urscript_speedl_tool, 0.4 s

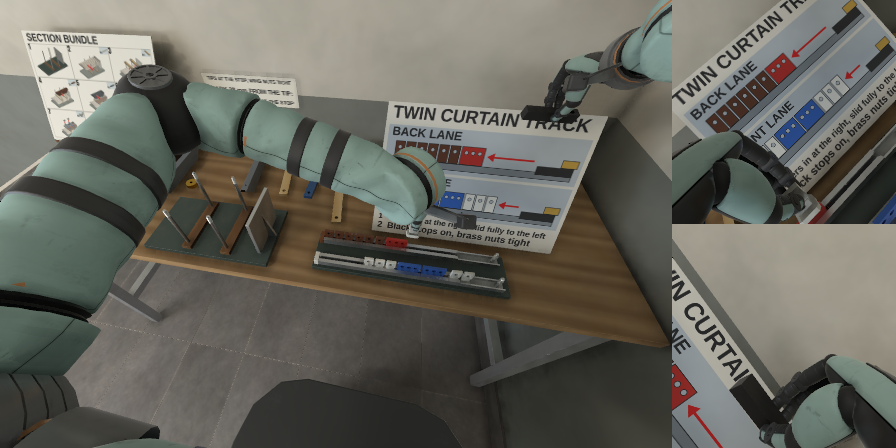R 364 240 429, 13 97 19, 11 -21 97, 11, tips 13 27 105, 18 51 105, 3 51 105. L 143 395 313, 15 99 -5, -28 -1 -96, 0, tips 13 -33 104, 18 -46 105, 4 -45 105. Base. Head 12 46. Camera 550, -2 78 62, 100 2 0

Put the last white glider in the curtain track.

speedl(in_tool([-0.001, 0.000, 0.000, 0.00, 0.00, 0.00]), a=5) # right
rq_move(255) # right
set_thumb([0.000, 0.000, 0.000]) # right
set_index([0.000, 0.000, 0.000]) # right
set_middle([0.000, 0.000, 0.000]) # right
speedl(in_tool([0.197, 0.010, 0.090, -0.06, 0.00, 0.00]), a=5) # left
rq_move(255) # left
set_thumb([0.000, 0.000, 0.000]) # left
set_index([0.000, 0.000, 0.000]) # left
set_middle([0.000, 0.000, 0.000]) # left
set_base([0.000, 0.000, 0.000])
set_head([0.00, 0.00])
